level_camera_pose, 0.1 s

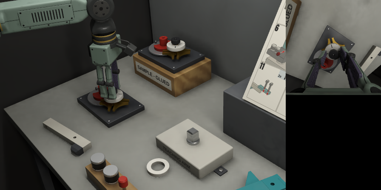R -147 584 956, -1 100 0, -36 0 -93, 41. Base. Camera 664, -6 54 84, 99 10 0
R463646489499600500464500407041 B500500500

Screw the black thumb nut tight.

R463645489498600500464499407041
